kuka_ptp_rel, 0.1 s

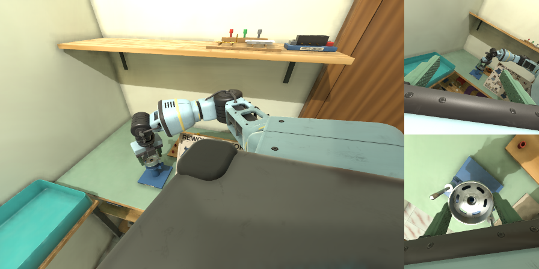R joints 91 57 -90 97 -108 76 67, 507 -355 132, 16 -8 -98, -41 -91 0, 73. L joints 4 43 65 137 -56 75 -7, 274 349 470, 62 -78 -7, -75 -62 21, 110. Torso joints 494. Base. Head -61 39. Camera 86 -75 630, 38 -68 -63, -87 -49 0

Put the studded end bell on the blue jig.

R: PTP_REL {A1 -0.22, A2 -0.06, A3 -0.07, A4 -0.12, A5 -0.15, A6 -0.25, A7 0.01}
R: GRIP(63.0)
